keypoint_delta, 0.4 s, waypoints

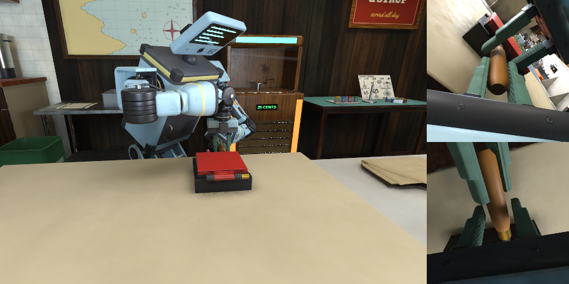R 35 323 870, 0 100 0, 99 0 11, 38. L 31 326 905, 11 1 -99, -76 -64 -9, 24. Base. Camera 373, 0 32 95, 100 0 0

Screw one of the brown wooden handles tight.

R501500500499500501499500501 L499500500496525499507473500 B500500500
